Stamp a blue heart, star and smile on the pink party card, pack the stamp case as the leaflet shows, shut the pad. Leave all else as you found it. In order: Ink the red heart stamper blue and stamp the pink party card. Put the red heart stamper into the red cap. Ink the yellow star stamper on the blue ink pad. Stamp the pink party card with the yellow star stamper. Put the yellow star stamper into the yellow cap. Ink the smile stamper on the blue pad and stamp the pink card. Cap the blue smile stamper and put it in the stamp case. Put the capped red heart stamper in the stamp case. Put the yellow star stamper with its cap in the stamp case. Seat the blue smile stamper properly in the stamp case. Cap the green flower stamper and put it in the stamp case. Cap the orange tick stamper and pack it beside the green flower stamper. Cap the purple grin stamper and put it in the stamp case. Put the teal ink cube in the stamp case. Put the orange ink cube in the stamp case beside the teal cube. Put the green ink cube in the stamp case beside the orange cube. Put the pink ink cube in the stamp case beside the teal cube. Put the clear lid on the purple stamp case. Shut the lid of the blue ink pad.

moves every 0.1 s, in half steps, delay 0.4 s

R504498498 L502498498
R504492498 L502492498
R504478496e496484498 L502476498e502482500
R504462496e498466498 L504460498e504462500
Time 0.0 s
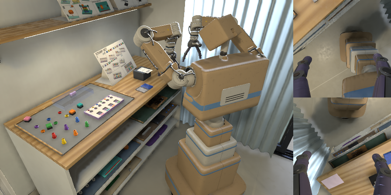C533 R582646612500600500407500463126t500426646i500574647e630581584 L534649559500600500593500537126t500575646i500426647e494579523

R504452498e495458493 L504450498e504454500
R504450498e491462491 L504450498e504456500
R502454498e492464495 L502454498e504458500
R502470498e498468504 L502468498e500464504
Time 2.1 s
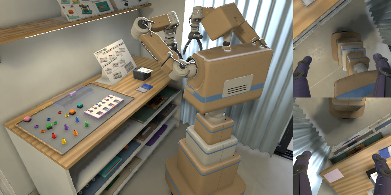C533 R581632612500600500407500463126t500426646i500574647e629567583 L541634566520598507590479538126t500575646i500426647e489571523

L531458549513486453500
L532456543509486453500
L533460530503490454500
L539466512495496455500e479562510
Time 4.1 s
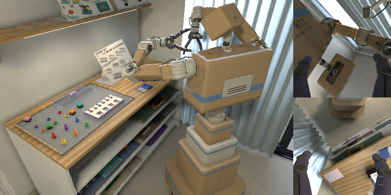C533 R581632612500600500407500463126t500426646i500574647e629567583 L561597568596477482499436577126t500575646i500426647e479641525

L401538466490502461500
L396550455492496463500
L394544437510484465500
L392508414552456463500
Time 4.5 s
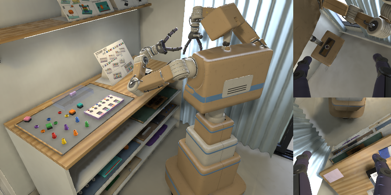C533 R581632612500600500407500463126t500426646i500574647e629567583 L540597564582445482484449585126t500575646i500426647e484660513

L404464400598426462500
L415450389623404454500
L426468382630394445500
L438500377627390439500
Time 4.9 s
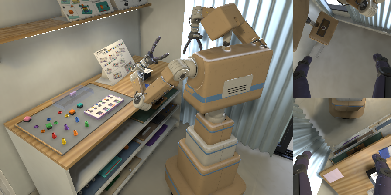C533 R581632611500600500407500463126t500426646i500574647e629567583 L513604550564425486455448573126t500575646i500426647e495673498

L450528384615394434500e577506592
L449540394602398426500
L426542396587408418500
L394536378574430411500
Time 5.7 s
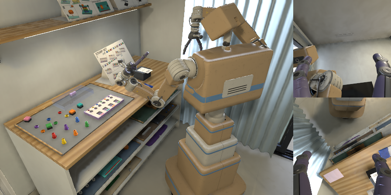C533 R582632612500600500407500463126t500426646i500574647e629567583 L481607503547424454459527413126t500575646i500426647e516674529

L449518330577526510500e412416511
L465522376580522524500e416390519
L474522419573514532500e428380519
L480524438569510533500e435378507
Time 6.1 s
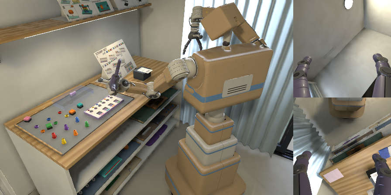C533 R581632611500600500407500463126t500426646i500574647e629567583 L456611462521438425481573434126t500574646i500426647e500663532

L485530446565508533500e448382497
L491534451561504528500e455386483
L496538457560504520500
L502542466557506514500
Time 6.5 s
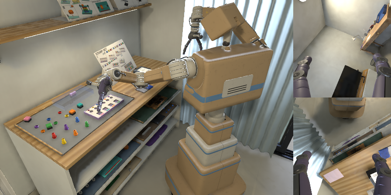C533 R582632612500600500407500463126t500426646i500574647e629567583 L448618436517489402460590483126t500574646i500426647e483640534

L505544474553508512500
L506544481549510509500e488416465
L505546486545512509500e492426465
L503548490543512510500e492438459
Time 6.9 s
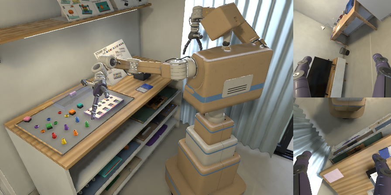C533 R581632612500600500407500463126t500426646i500574647e629567583 L446628426512536407444580524126t500574646i500426647e475617529

L502548496541510512500e495442455
L500544500537510512500e499446456
L500542504533510511500e500456458
L499540508531508511500e500464458
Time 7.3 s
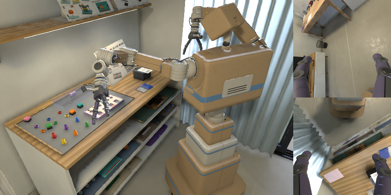C533 R582632612500600500407500463126t500426646i500574647e629567583 L446642423501570429442558557126t500574646i500426647e472601520

L499536510529508511500e500470458
L499534510527508511500e500476460
L499532512525508511500e500482460
L497528514521506510500e502484466
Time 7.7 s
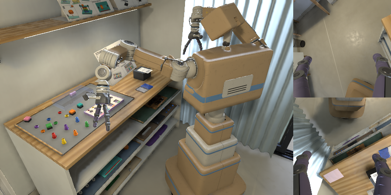C533 R582632612500600500407500463126t500426646i500574647e629567583 L445652425492585447443539572126t500574646i500426647e472590510

L499526514519506510500e503486472
L499522514517504510500e503490472
L499518512515504508500e500494476
L499514510511504507500e500496480
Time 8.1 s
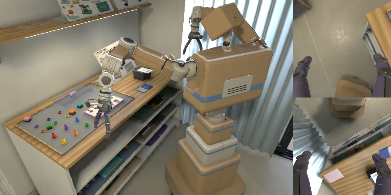C533 R582632612500600500407500463126t500426646i500574647e629567583 L444660428482592465445520581126t500574646i500426647e472586502

L499510508509502507500e502496484
L501508506508502505500e501498486
L502504504506502503500
L502502502
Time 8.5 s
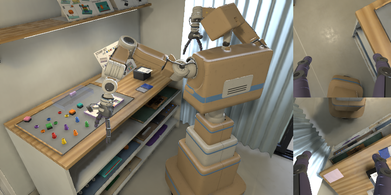C533 R582632612500600500407500463126t500426646i500574647e629567583 L442665431476594477447506584126t500574646i500426647e473584496

hold
hold
hold
hold
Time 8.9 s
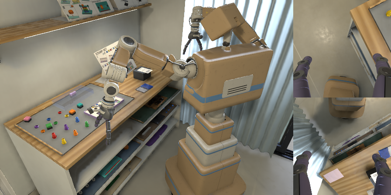C533 R582632612500600500407500463126t500426646i500574647e629567583 L442667433473595483448500585126t500574646i500426647e473584494

hold
L504494498
L506492499
L504494498
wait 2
B500501499
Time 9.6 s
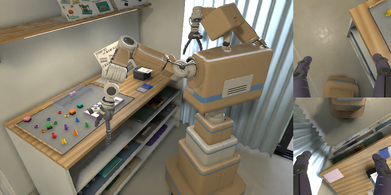C533 R582632612500600500407500463126t500426646i500574647e629567583 L442667433473595483448500585126t500574646i500426647e473583494

B502510490
B506525476
B510538463
B513545456
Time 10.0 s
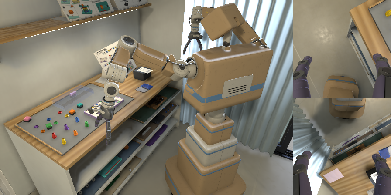C533 R582632612500600500407500463126t500426646i500574647e629567583 L442667433473595483448500585126t500574646i500426647e473583494

B513546454
B510540461
B507528473
B504513487
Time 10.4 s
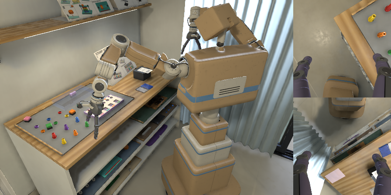C533 R576632612500600500404500473126t500426646i500574647e620568578 L419667449471595486457500590126t500574646i500426647e456583507

hold
hold
hold
hold
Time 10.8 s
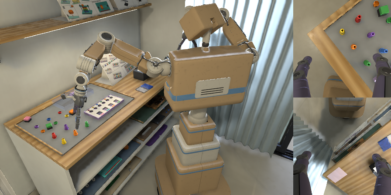C533 R572632613500600500402500481126t500426646i500574647e614567576 L401667464470595488464501593126t500574646i500426647e444583518

hold
hold
hold
hold
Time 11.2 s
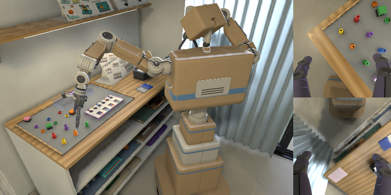C533 R572632613500600500402500481126t500426646i500574647e613567576 L402667464470595488464500593126t500574646i500426647e444583518

hold
L486506501500502502500t500495500i500505500
L470516503500504504500t500489500i500511500
L451526503497508508500t500488500i500512500
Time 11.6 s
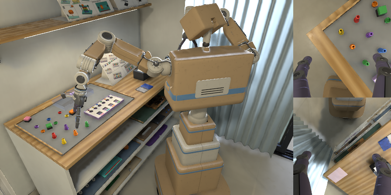C533 R572632613500600500402500481126t500426646i500574647e613567576 L402667464470595488464500593126t500574646i500426647e444583518

L435534505497510510500t500490500i500511500
L429536507497510512500t500493500i500511500
L427538507497512514500t500495500i500511500
L427538507499512514500t500495500i500511500
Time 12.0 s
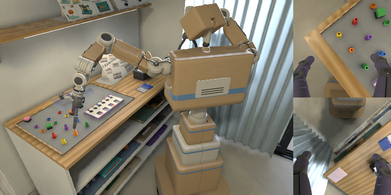C533 R572632613500600500402500481126t500426646i500574647e613567576 L395671464467594488468500595112t500565646i500436647e442586517

L431536507499510512500t500494500i500511500
L445526504497508510500t500493500i500511500
L464516502497506508500t500492500i500511500
L484506502t500492500i500512500
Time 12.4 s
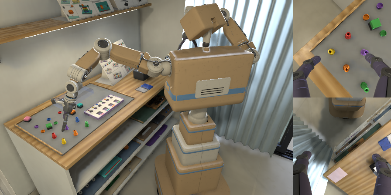C533 R572632613500600500402500481126t500426646i500574647e614567576 L377681466458590490476499597089t500556646i500450647e439593512

Lt500492500i500512500
L502496498t500492500i500512500
Lt500492500i500511500
Lt500489500i500506500
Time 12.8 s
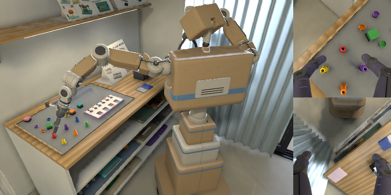C533 R572632613500600500402500481126t500426646i500574647e614567576 L369685467454589490480500598066t500546646i500463647e437598508

Lt500488500i500504500
Lt500488500
Lt500496499i500508498
L502498498t500496500i500501500
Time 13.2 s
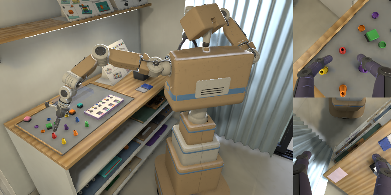C533 R572632613500600500402500481126t500426646i500574647e614567576 L369685467454588490480500598046t500537647i500474647e437598508

L494508497
L486522495t500497500
L481532494
L479536494i500499500
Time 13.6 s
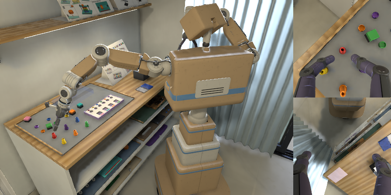C533 R572632613500600500402500481126t500426646i500574647e614567576 L369685467454588490480500598032t500527646i500479646e437598508

L484536494
L492534495
L498526498
L502516498
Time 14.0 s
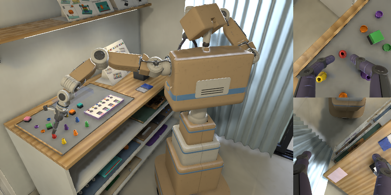C533 R572632613500600500402500481126t500426646i500574647e614567576 L364693466455589490480500598032t500525646i500476647e436604503

L504506498
hold
hold
hold
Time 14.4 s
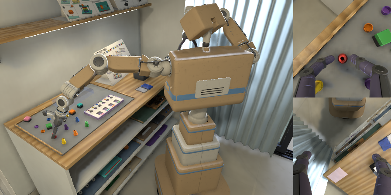C533 R572632613500600500402500481126t500426646i500574647e614567576 L364699466454588490480500598032t500525646i500476647e436608500

L502496500t500495500i500506500
hold
L502496500t500495500
L502492500t500495500i500506500
L504474500t500495500i500506500
L508456505500502500500t500495500i500506500
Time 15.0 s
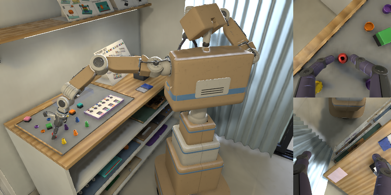C533 R572632613500600500402500481126t500426646i500574647e614567576 L364699466454588490480500598025t500521646i500480647e436608500

L519450526500508500500t500495500i500506500
L533454550500516500500t500495500i500506500
L547468571500522500500t500495500i500506500e512452558
L554486584502524500500t500495500i500506500
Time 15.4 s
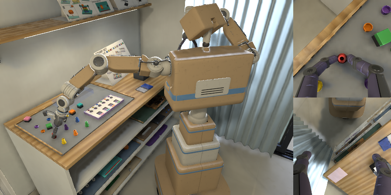C533 R572632613500600500402500481126t500426646i500574647e614567576 L364695467454588490480500598014t500516646i500485647e436605502

L557492588502524498500t500495500i500505500
L559494591500526498500t500497499i500505498
L559494591500526498500t500491496i500514493
L559494591500526498500t500485492i500523487
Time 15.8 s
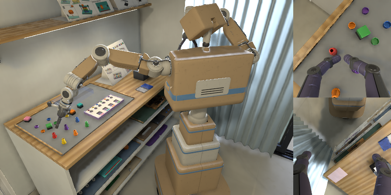C533 R572632613500600500402500481126t500426646i500574647e613567576 L371688479452588496492500600002t500510646i500491647e439595515

L559494589500526498500t500483491i500525486
L555494586500526498500t500484492e529478547
L555494588500526498500
L557494590502526498500
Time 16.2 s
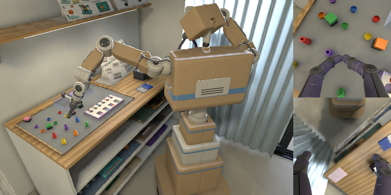C533 R572632613500600500402500481126t500426646i500574647e613567576 L385687501453588506514500599000t500506646i500495646e444589530

L557494588502526498500
L557492588500526500500
L555492586500526500500
L556492584500526498500e544486539
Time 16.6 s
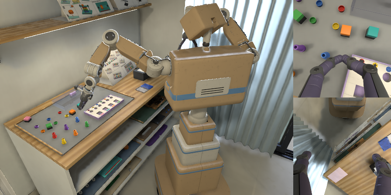C533 R572632613500600500402500481126t500426646i500574647e614567576 L397686521455588515532500595000t500506645i500495646e452585541

L554492584502524498500e546488537
L550494580502522498500e548492537
L542494563500518500500e541496530
L530494543500514500500
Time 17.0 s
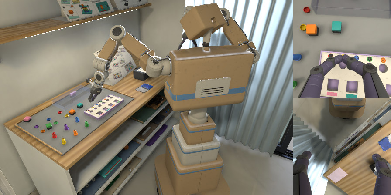C533 R572632613500600500402500481126t500426646i500574647e614567576 L408685538458588522548501588000t500506645i500495646e462582551

L514496520
L506496505
hold
hold
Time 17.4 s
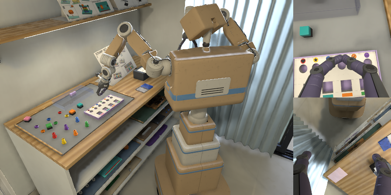C533 R572632613500600500402500481126t500426646i500574647e613567576 L417684555462588528561500579000t500506645i500495646e471580557

L490496479500496500500t500486493i500522488
L476496457500490500500t500484491i500525485
L463496434502482500500t500489494i500518490
L452494417500476500500t500499499i500504497
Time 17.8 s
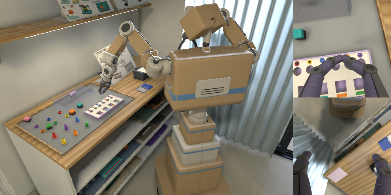C533 R572632613500600500402500481126t500426646i500574647e613567576 L418684556463588529562500578000t500506645i500495646e472580558

L447494408500474500500t500506501i500494500
L447494406500474502500t500506500i500493500
L447494406500474502500t500507501i500492501e455510451
L447494408500474500500t500505500i500493500e457510449
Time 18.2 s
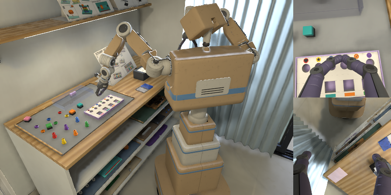C533 R572632613500600500402500481126t500426646i500574647e613567576 L410684543460588525552500585000t500507645i500495646e463581551

L445494406500474500500t500504500i500495500e459514448
L445494408500474502500t500504500i500495500
L445494406498474502500
L445494406498474502500t500504500i500496500
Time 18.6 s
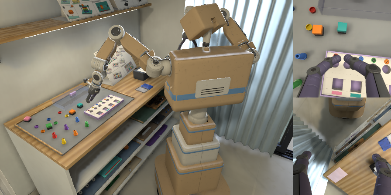C533 R572632613500600500402500481126t500426646i500574647e614567576 L399684525457588518537499593008t500513646i500488646e453583540

L445494406500474502500i500497500
L446494404500474502500t500504500i500496500
L447494408500474502500
L447492410500474502500t500503500i500496500
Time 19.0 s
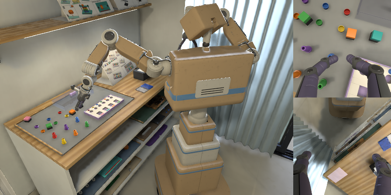C533 R572632613500600500402500481126t500426646i500574647e613567576 L387683505455589509518500598018t500518646i500483646e445587529

L447492410500474502500
L451494414500476502500t500502500i500497500
L461494432500482502500
L473494453500488504500
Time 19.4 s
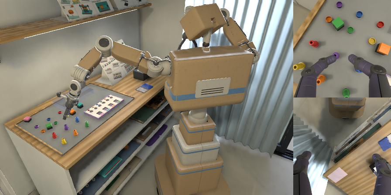C533 R572632613500600500402500481126t500426646i500574647e614567576 L372683482454589498496500600027t500522646i500479646e439593515

L486494476500494504500
hold
hold
hold
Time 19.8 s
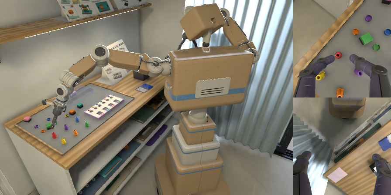C533 R572632613500600500402500481126t500426646i500574647e614567576 L363683467454589492482500598031t500524646i500476647e437600503

L516502502
L531506507500498500500
L535504508e504482522
L531502507
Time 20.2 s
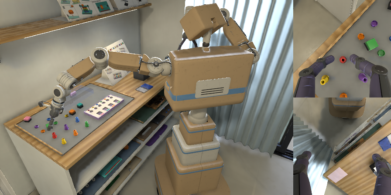C533 R572632613500600500402500481126t500426646i500574647e614567576 L362682466454588491481500598032t500524646i500476647e437600502

L520502504
hold
hold
hold
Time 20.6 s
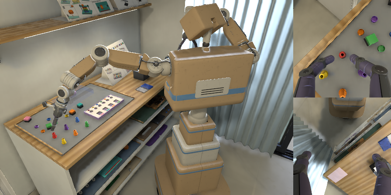C533 R572632613500600500402500481126t500426646i500574647e614567576 L368684467454588491480500598032t500524646i500476647e438597507

L496508496
L488522495
L481532494
L477536494
